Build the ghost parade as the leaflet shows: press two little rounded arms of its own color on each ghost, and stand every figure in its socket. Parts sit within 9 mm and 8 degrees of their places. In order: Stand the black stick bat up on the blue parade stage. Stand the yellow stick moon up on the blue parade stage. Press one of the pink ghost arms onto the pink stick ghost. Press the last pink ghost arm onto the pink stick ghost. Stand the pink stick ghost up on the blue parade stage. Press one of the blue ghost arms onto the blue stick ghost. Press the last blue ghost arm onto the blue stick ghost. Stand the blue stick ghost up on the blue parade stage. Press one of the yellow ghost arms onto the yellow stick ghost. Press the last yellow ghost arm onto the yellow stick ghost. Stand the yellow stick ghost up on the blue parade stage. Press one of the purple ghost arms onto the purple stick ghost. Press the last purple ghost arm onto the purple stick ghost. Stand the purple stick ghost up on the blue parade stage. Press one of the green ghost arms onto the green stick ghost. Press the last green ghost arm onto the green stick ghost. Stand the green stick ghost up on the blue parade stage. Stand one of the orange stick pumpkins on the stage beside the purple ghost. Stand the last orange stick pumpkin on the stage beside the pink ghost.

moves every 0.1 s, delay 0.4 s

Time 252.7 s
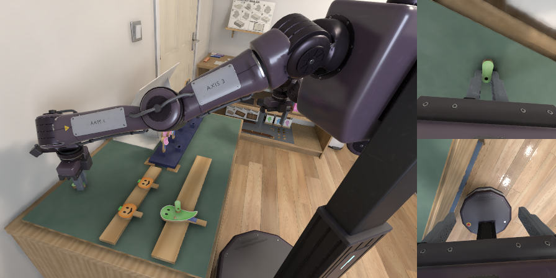C534 R583616457500600500594500533110e650592404 L409644372499600500490500600015e483556355

R502493500e498493501 L502491500e499492502
R501485500e498485501 L502484499e499483502
R501478499e498480502 L502477499e499479502
R501474499e497479503 L503473499e499479500
R502475499e497479502 L503474499e499479501
R502479499e498479501 L503477500e499478502
R501480499e499479501 L502478500e499478503
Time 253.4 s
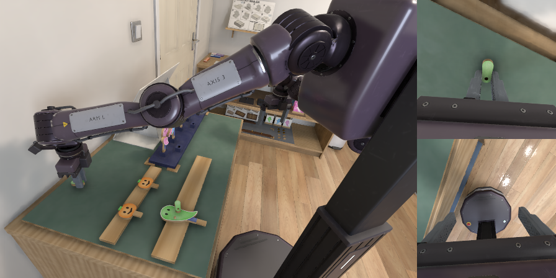C534 R583613457500600500594500533110e650589404 L408641372499600500490500600015e483552355

R501479500e498479502 L502478499e499478502
R501479500e498479502 L503479500e499479502
R502479499e498479501 L502478499e499479502
R502480499e499479501 L502478499e499479503
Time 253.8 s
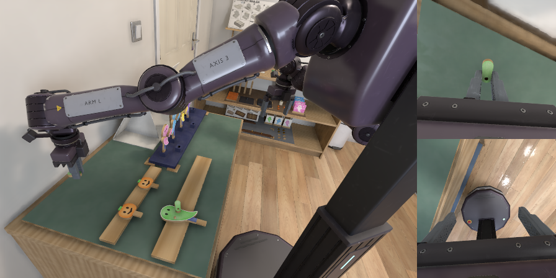C534 R583602457500600500594500533110e650580404 L409630372500600500490500600015e483543355

R501484499e500479500 L502483500e499479504
R501492499e500486500 L503491500e499485505
hold
hold
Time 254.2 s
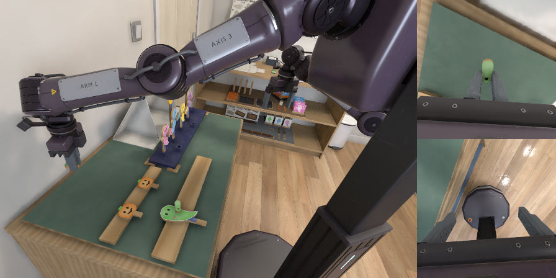C534 R583593457500600500594500533110e650571405 L409621372500600500490500600015e483534355

hold
hold
L503497499
L506496498500499501500
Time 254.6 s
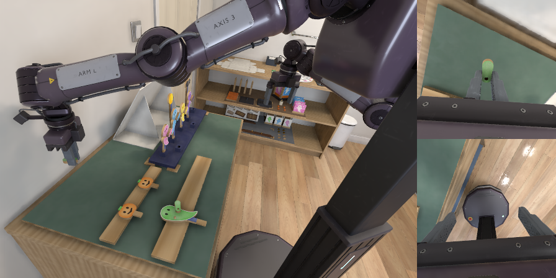C534 R583589457501600500594500533110e650565404 L409617372500600500490500600015e483528355

R502499500 L512497497500497502500
L523499494501494503500
L534501491501491504500
L542503487501489505500
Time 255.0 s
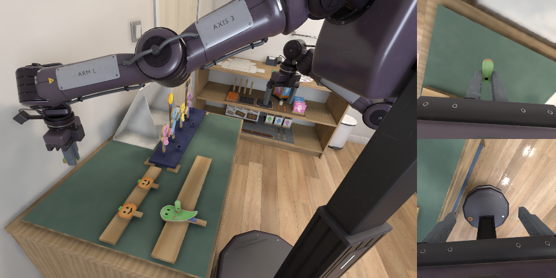C534 R583589457500600500594500533110e650565404 L409617372499600500490500600015e483528355

L546504486502487506500
L548505485503486506500
L549506486502486504500
L549507486502486502500
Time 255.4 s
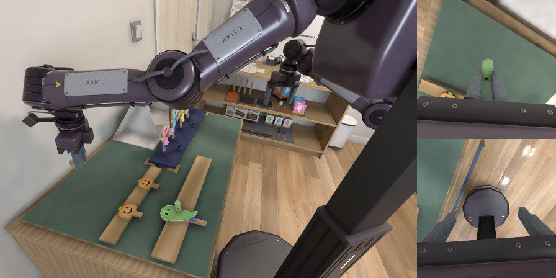C534 R583589457501600500594500533110e650565404 L417617369495600500482499598015e492537344

L548508486502486501500
L549508485502487500500
L550507486502487498500
L551509486502486497500
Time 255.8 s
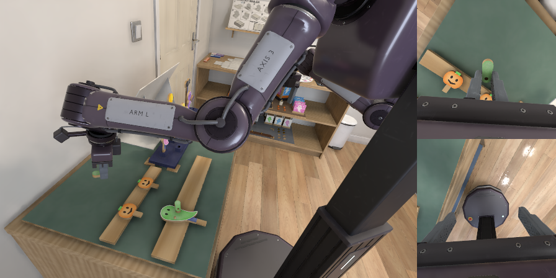C534 R583589457500600500594500533110e650565404 L437619362486599502462493592015e515548329

L551511486501487495500
L550513486500487494500
L548515486500487494500
L543517487500489494500
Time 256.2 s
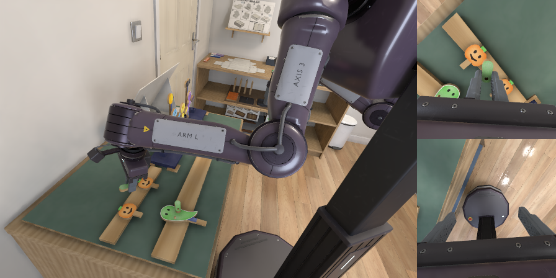C534 R583589457500600500594500533110e650565404 L458622355486599502444491582015e538553323

L536517489500491494500
L523514493500494496500
L511511497500497499500
L504507499
